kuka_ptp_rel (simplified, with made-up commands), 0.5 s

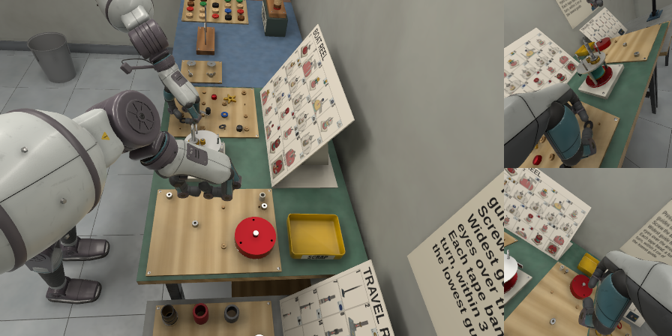R joints 90 60 -103 120 38 -61 77, 623 -235 169, 0 0 -100, 100 -1 0, 12, tips 24 35 133, 26 81 135, 9 54 93. L joints 52 56 -76 115 34 -46 36, 543 151 18, 0 1 -100, -82 57 0, 6, tips 24 -39 133, 26 -76 135, 9 -55 85. Torso joints 559. Base. Camera 643 -603 728, 11 62 -78, 99 -7 8

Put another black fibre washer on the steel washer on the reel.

R: PTP_REL {A1 -0.14, A2 -0.07, A3 -0.08, A4 -0.10, A5 -0.03, A6 0.06, A7 0.03}
R: GRIP(12.2)
L: PTP_REL {A1 6.70, A2 -3.19, A3 0.35, A4 3.12, A5 6.60, A6 -6.85, A7 -2.36}
L: GRIP(2.6)
